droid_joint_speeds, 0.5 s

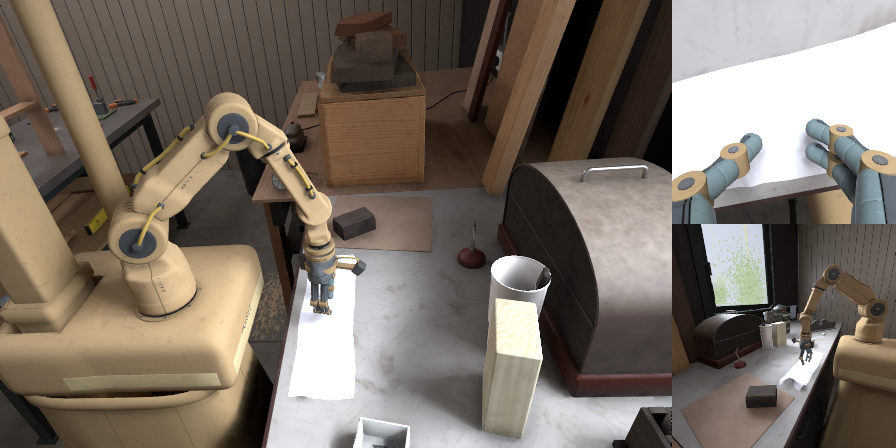R joints -21 44 114 -6 26 116, 329 102 30, 0 0 -100, -21 -98 0, 30, tips 0 -23 122, 10 22 123, -10 22 123. Torso joints 526. Camera 436 -550 644, -9 84 -54, 99 5 -9

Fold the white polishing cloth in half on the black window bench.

[-0.01, 0.11, 0.00, 0.02, -0.13, 0.03, 0.75, 0.000, 0.004, 0.000, 0.000, -0.007, 0.000, 0.000, -0.003, -0.001, 0.000]
